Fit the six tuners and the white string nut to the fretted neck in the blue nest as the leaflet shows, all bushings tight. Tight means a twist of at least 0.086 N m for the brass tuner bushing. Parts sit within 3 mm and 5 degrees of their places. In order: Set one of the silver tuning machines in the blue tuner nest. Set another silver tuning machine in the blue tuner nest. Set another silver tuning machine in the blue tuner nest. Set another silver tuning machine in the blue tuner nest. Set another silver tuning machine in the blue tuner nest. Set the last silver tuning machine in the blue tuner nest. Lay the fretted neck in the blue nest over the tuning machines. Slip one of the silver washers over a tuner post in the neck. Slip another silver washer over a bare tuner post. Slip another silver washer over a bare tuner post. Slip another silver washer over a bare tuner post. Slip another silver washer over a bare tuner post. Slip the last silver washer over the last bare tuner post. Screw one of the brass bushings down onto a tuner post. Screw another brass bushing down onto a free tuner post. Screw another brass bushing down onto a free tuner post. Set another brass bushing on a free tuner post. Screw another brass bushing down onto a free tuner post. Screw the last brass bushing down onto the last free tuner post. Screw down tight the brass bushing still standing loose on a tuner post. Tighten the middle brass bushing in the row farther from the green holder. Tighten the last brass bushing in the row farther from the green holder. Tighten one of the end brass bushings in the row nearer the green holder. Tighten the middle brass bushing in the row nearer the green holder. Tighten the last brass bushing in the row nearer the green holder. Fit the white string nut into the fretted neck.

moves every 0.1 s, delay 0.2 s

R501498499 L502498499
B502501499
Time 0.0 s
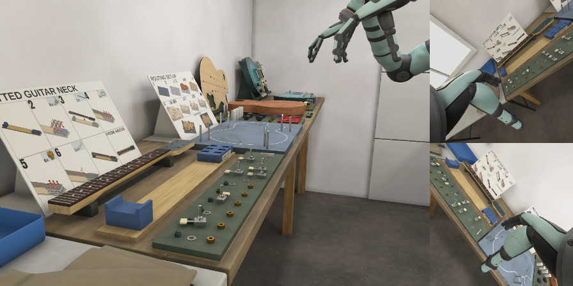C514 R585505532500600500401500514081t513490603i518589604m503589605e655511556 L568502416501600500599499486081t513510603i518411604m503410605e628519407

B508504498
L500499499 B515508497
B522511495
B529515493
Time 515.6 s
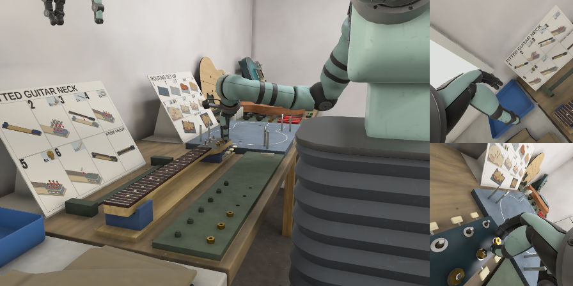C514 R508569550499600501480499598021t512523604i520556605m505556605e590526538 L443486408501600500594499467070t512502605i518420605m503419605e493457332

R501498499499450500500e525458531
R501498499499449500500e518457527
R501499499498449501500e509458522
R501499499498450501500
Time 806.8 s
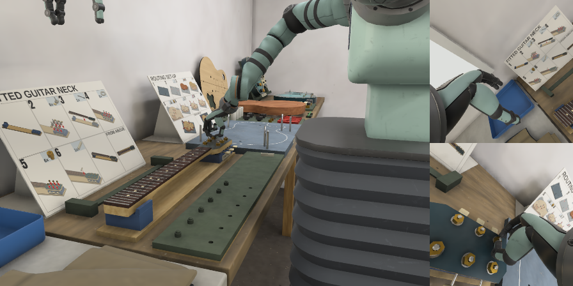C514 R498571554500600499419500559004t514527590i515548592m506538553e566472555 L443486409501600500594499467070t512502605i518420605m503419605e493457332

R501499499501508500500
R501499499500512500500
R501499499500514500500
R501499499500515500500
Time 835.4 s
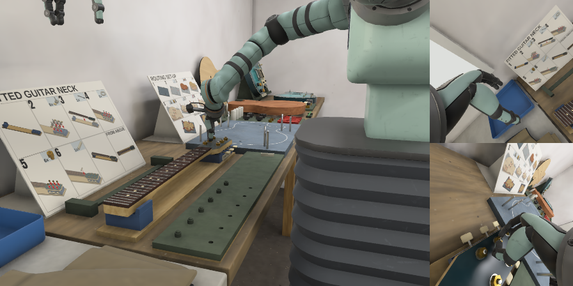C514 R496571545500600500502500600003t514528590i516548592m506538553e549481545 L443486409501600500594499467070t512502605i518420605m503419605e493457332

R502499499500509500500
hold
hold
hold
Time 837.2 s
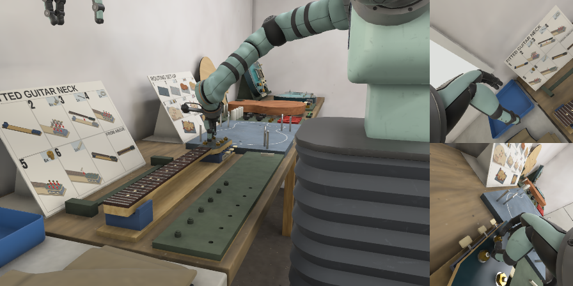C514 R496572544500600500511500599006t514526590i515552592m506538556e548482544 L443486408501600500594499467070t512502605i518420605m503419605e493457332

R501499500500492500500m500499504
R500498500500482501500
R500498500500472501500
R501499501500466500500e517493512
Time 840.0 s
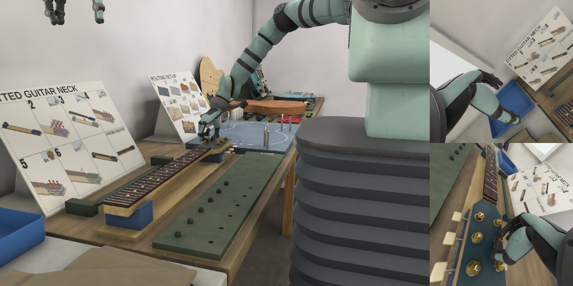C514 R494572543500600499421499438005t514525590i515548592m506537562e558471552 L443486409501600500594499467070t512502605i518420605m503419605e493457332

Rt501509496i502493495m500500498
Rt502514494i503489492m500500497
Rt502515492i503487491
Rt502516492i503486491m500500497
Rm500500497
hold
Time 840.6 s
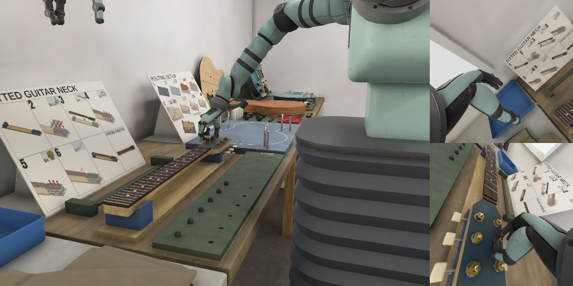C514 R494572543500600499421499438003t514526590i515548592m506537559e558471552 L443486409501600500594499467070t512502605i518420605m503419605e493457332

R501499500m500500497
hold
R501499500500504500500
R501499500500508500500m500500498
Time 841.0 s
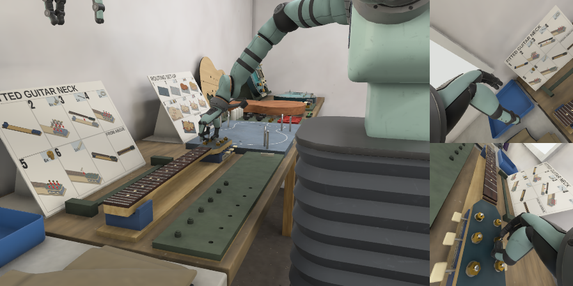C514 R494572543500600499421499438003t514526590i515548592m506537555e558471552 L443486408501600500594499467070t512502605i518420605m503419605e493457332

R501499500500511500500
R501499501500513500500
R501499501500514500500m500501499
R501499501500515500500
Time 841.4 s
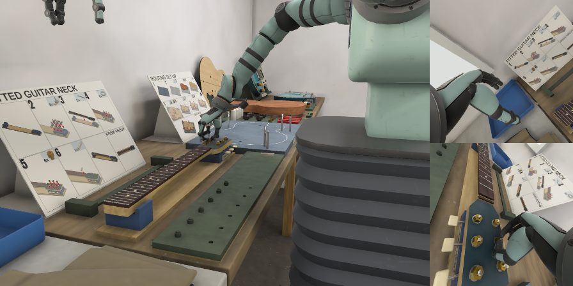C514 R494572543500600499413500451003t513527590i516548592m506537554e560470553 L443486408501600500594499467070t512502605i518420605m503419605e493457332

R501499501500515500500
R501499501500515500500
R501499502500515500500
R501499502500514500500
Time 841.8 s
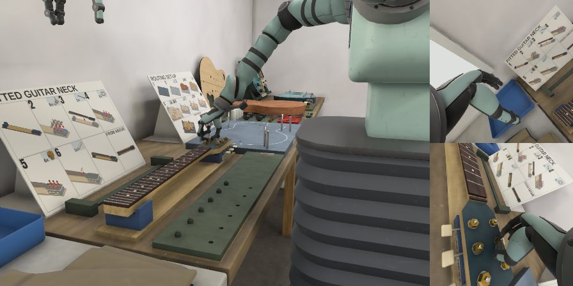C514 R494571543500600499404500472004t511527590i516548592m506538553e562470554 L443486408501600500594499467070t512502605i518420605m503419605e493457332

R501499502500515501500
R502499502500515501500t508516492
R502499502500512500500
R502499503500509500500
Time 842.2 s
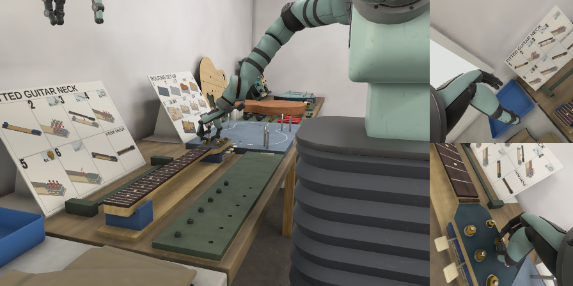C514 R494571543499600499400499494003t509527590i516548592m506538553e565471555 L443486408501600500594499467070t512502605i518420605m503419605e493457332

R502499503500506500500
Rt510516491
hold
hold
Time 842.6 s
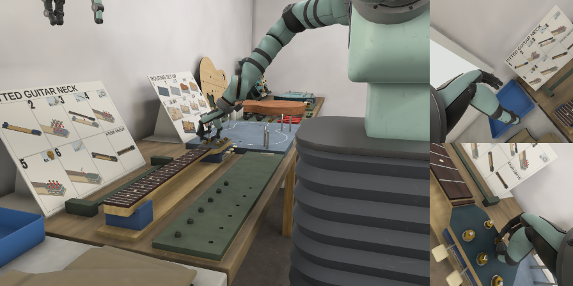C514 R494571543500600499400500503004t509527590i516548592m506538553e565472555 L443486408501600500594499467070t512502605i518420605m503419605e493457332

Rt506509496i501492496
Rt499500500i500499500
Rt500499500i500501500
Rt500498500i500502500
Rt500497500i500502500
Rt500496500i500503500
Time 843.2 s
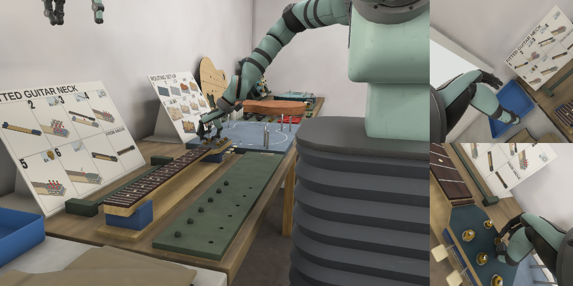C514 R494571544500600499400500503005t509526590i516550592m506538553e566472555 L443486408501600500594499467070t512502605i518420605m503419605e493457332

Rt500498500i500503499
hold
hold
Rt502501500i499502500m500499503
Rt504502500i499501500m500499506
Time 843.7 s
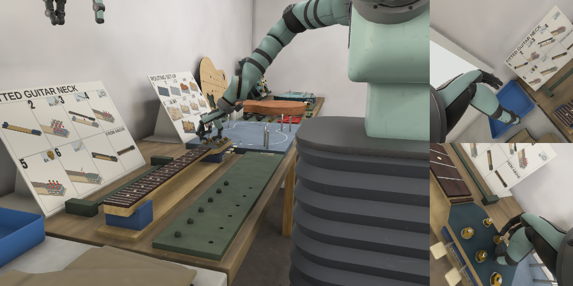C514 R494572544500600499400500503010t509523590i516553591m506538553e566472555 L443486409501600500594499467070t512502605i518420605m503419605e493457332

Rt505502500m500498506
Rm500500505
R501498499500499500500m499500504
R501496499500497500500
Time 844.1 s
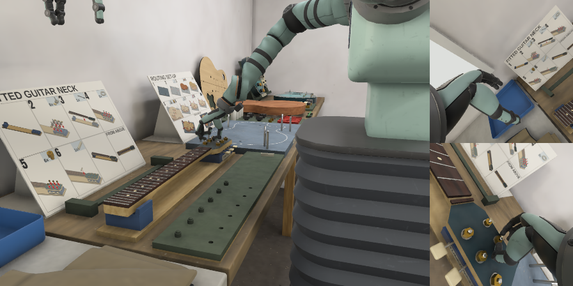C514 R494572544500600499400500503008t513525590i515554592m506536559e566472555 L443486409501600500594499467070t512502605i518420605m503419605e493457332

R501494499500494501500t501500500
R501492499500491500500
R501491499500488500500
R500492498500486500500
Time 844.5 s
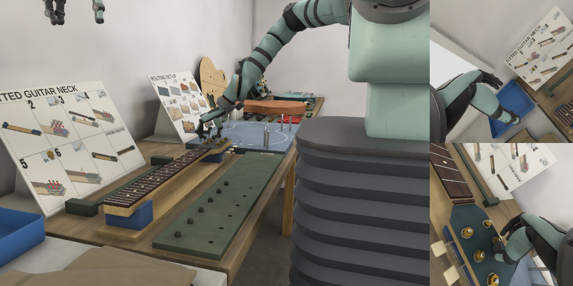C514 R494570544500600499400499494008t514525590i515554592m505536562e565469555 L443486409501600500594499467070t512502605i518420605m503419605e493457332

R500494497500484500500
R499496496500483500500
R499498495500483500500
R499498495500483500500
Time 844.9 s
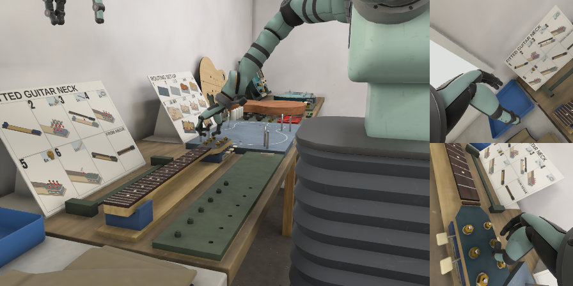C514 R494568543499600499404499471008t515525590i515554592m505536562e562466554 L443486409501600500594499467070t512502605i518420605m503419605e493457332

R500499495500482500500
R499499494500482500500
R499498495500483500500
R499498495500483500500
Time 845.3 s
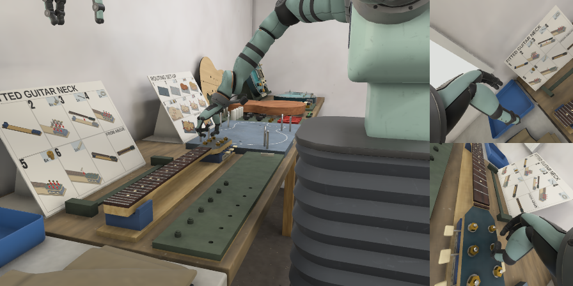C514 R493568540499600499416499446008t515525590i515554592m505536562e558466552 L443486409501600500594499467070t512502605i518420605m503419605e493457332

R499499494500483500500
R499499494500482500500
R499499495500482500500
R499499495500483500500
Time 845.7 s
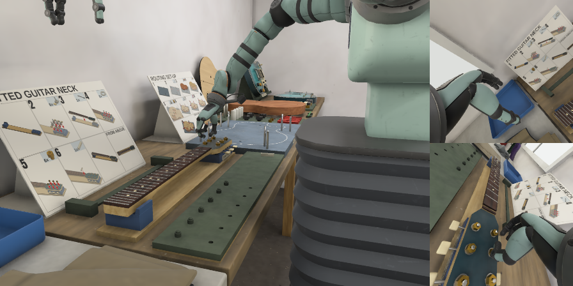C514 R493568538500600499434499425008t515525590i515554592m505536562e553468549 L443486409501600500594499467070t512502605i518420605m503419605e493457332

R499498494500483500500
R499498494500482500500e492511494
R499499495500482500500e492513494
R500499495500483500500e490510492
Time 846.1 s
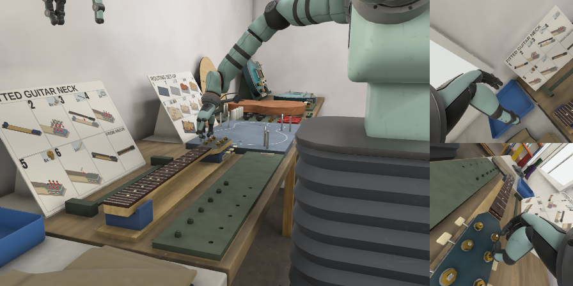C514 R492568536500600499457499410008t515525590i515554592m505536562e549471546 L443486409501600500594499467070t512502605i518420605m503419605e493457332

R499498495501483500500
R499498495501484500500
R500501495500486500500
R500503497500489500500
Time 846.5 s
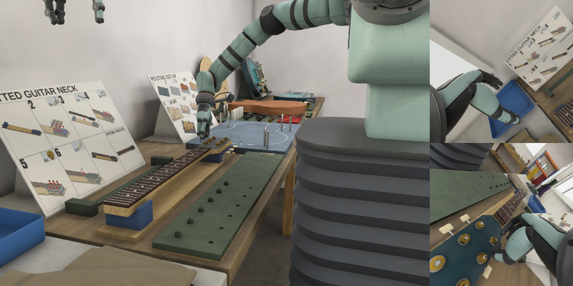C514 R491568534500600500482500402008t515525590i515554592m505536562e545474543 L443486409501600500594499467070t512502605i518420605m503419605e493457332

R500504498500493500500
R501504499500496500500
R502504500500498500500
R502503500
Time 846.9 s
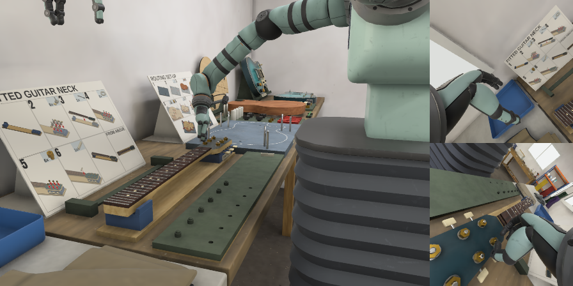C514 R491570533500600499494499400008t515525590i515554592m505536562e542478540 L443486408501600500594499467070t512502605i518420605m503419605e493457332

R501502500
R501501499
hold
hold
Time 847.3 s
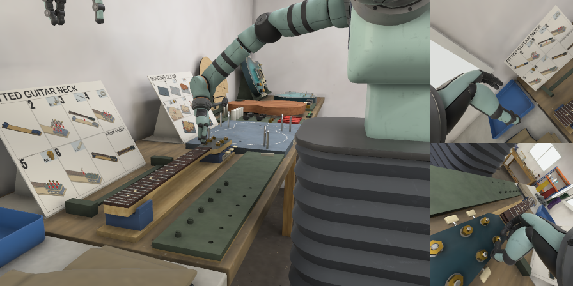C514 R491571533500600499495499400008t515525590i515554592m505536562e542480539 L443486409501600500594499467070t512502605i518420605m503419605e493457332

hold
Ri500495500
hold
Ri500495500
Ri501495500
Ri501495500
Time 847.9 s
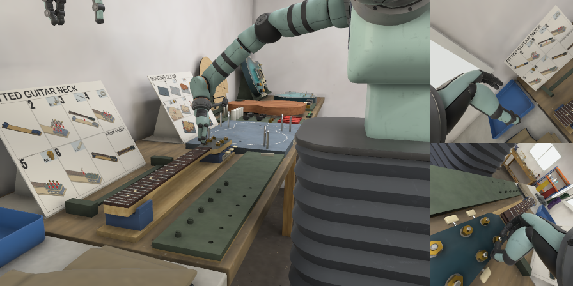C514 R491572533500600499495499400006t514525590i515550592m505536562e542480539 L443486409501600500594499467070t512502605i518420605m503419605e493457332

Ri501495500
Rt500503499i500498498
Rt501509497i501493495m500500499
Rt501514493i502488491m501500497
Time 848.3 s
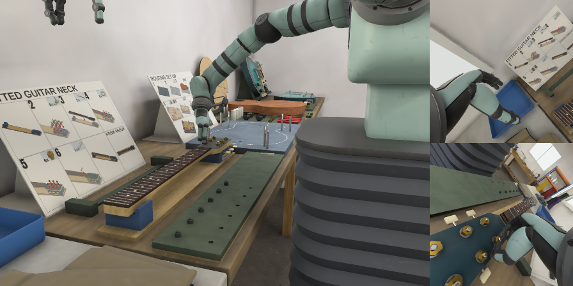C514 R491571533500600499495499400004t515525590i516547592m505536562e542480539 L443486408501600500594499467070t512502605i518420605m503419605e493457332

Rt502515492i503487491
Rt502516492i503485491m500500497
Rm500500497
hold
Ri503485490m500500497
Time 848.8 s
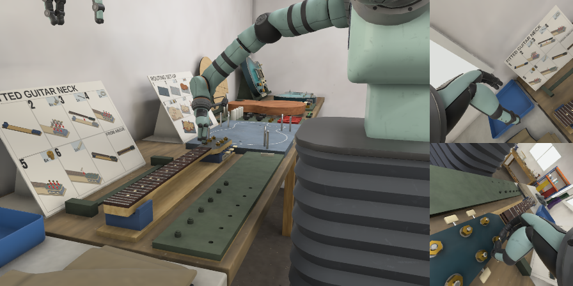C514 R491571533500600499495499400003t515526590i516547592m505536558e542480539 L443486409501600500594499467070t512502605i518420605m503419605e493457332

hold
R501500500500502500500
R501500500500506500500t502517491m500501498
R501499500500511500500
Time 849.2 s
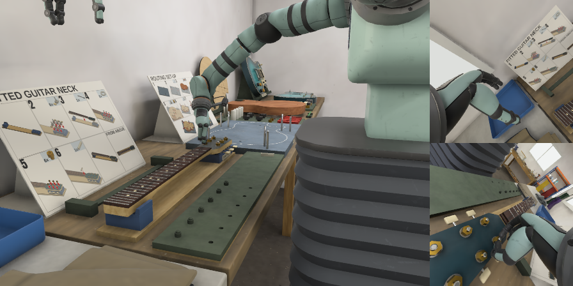C514 R491571533500600499494499400003t515526591i516547592m505536555e542480539 L443486408501600500594499467070t512502605i518420605m503419605e493457332

R501499500500515500500
R501500500500517500500
R502499500500517500500
R502499500500517500500
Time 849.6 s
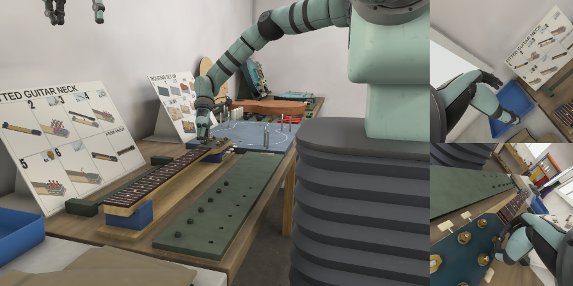C514 R491571533500600499473500404004t514526591i516547592m505537553e546477543 L443486408501600500594499467070t512502605i518420605m503419605e493457332

R501500500500517500500
R501499500500517501500
R502499500500517501500
R502500500500517500500
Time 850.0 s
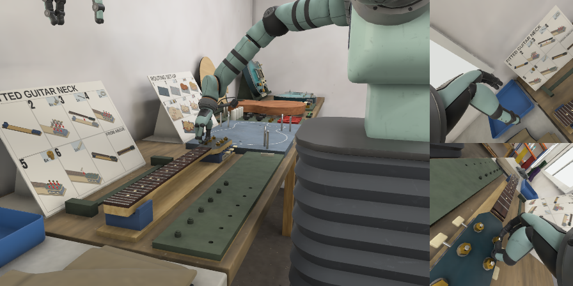C514 R490571533500600500449500414003t514526591i516547592m505537553e550474547 L443486408501600500594499467070t512502605i518420605m503419605e493457332

R501500500500518500500
R502499500500518500500
R502499500499517500500
R502500500499517500500
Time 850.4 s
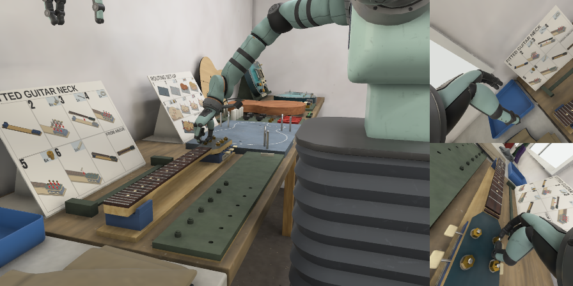C514 R490571534500600500428500431003t513526591i516547592m505537553e553471549 L443486408501600500594499467070t512502605i518420605m503419605e493457332

R502500500500517500500
R502500500500517500500
R502500500500517500500
R502500500500517500500
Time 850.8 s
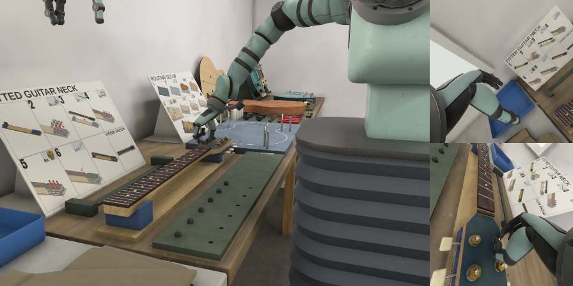C514 R490571534500600499412499452003t513526591i516547592m505537553e556470551 L443486408501600500594499467070t512502605i518420605m503419605e493457332

R502500499500517500500
R502500499500517500500
R502500499500517500500
R502500499500516500500
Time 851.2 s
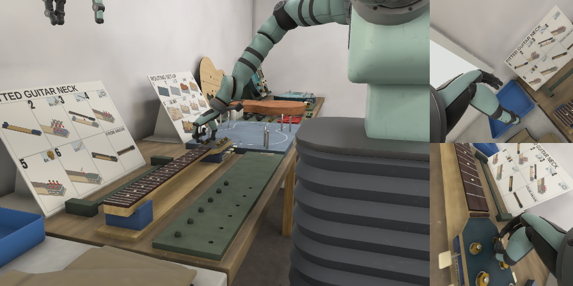C514 R490571534500600499403500476003t513526591i516547592m505537553e558470552 L443486409501600500594499467070t512502605i518420605m503419605e493457332

R502500499500513500500
R502500499500509500500
hold
hold
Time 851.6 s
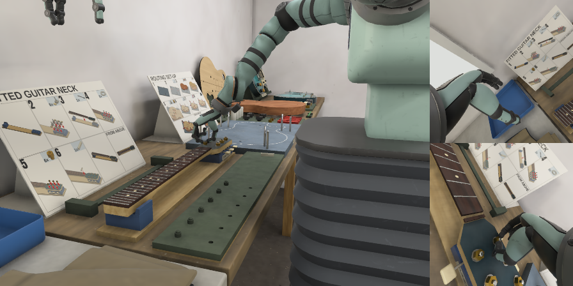C514 R490571535500600500400500495003t513526591i516547592m505537553e559471552 L443486409501600500594499467070t512502605i518420605m503419605e493457332

R502500498500503500500
R502499498500507500500
R502500499500510500500
R502500499500512501500
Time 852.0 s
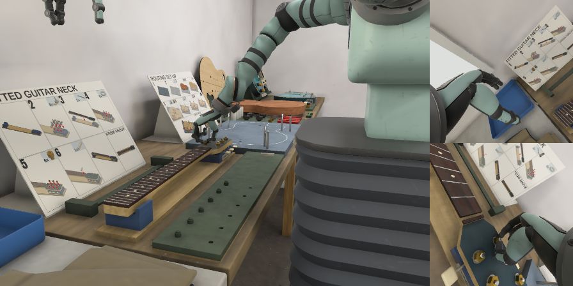C514 R490571535500600500400500501003t513526591i516547592m505537553e560471553 L443486409501600500594499467070t512502605i518420605m503419605e493457332

R502500499500513500500t505516491m500501499
R502500499500514500500
R502500499500514500500
R502500498500513500500
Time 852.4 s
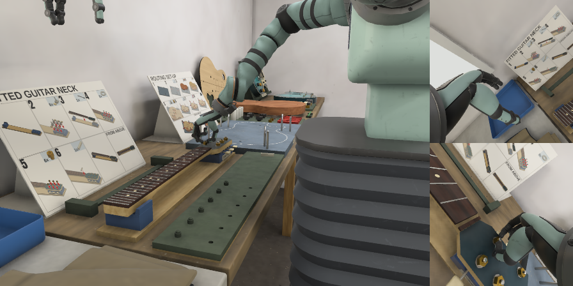C514 R491571535499600500402499521004t513526591i516547593m505538553e560473553 L443486408501600500594499467070t512502605i518420605m503419605e493457332

R502500498500513500500
R502500498499513500500
R502500498500511500500
R502500498500508500500
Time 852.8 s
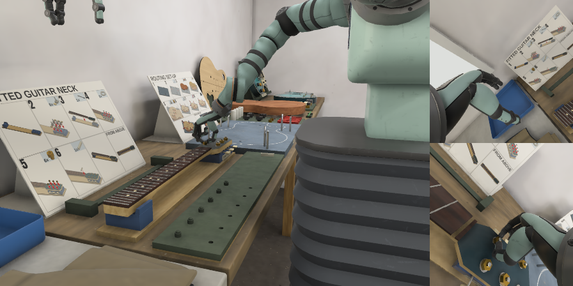C514 R491571535499600499408500539004t512526591i516547593m505538553e559475552 L443486409501600500594499467070t512502605i518420605m503419605e493457332

R501500498500505500500
hold
Rt507516491i503485490
hold
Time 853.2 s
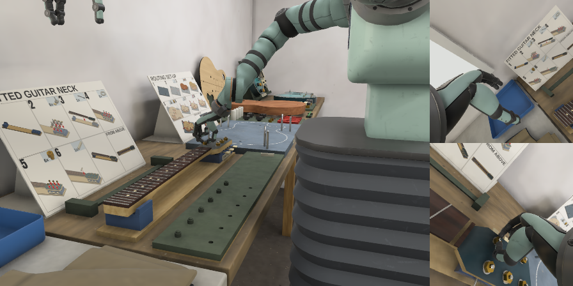C514 R491571535499600500411500546004t512526591i516547593m505538553e559475552 L443486409501600500594499467070t512502605i518420605m503419605e493457332

R502500499500501500500
R502500499500505500500
R502500499500509500500
R502500498500511500500e493502496
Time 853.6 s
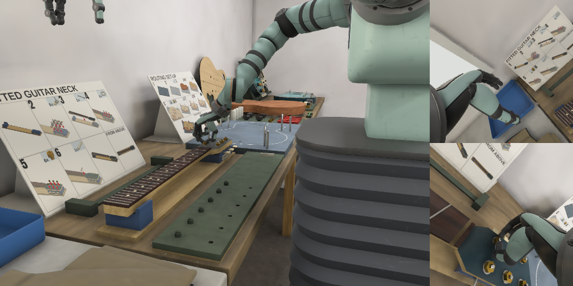C514 R491571535499600500413500549004t512526591i516547593m505538553e559476552 L443486409501600500594499467070t512502605i518420605m503419605e493457332

R502500498500511500500
R501500498500511500500
R501500498500510500500
R501500498500507500500
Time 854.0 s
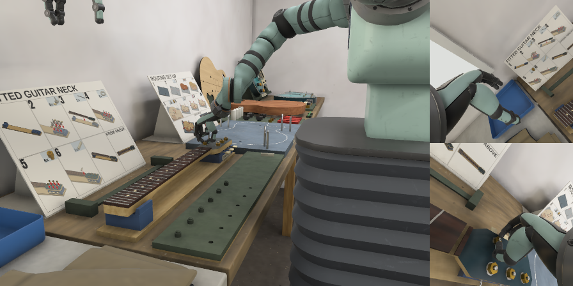C514 R491571535500600500423500564004t512526591i515547593m505538553e556476551 L443486409501600500594499467070t512502605i518420605m503419605e493457332

hold
hold
Rt506513494i502488493
Rt503505498i501496498
Rt500499500i500501500
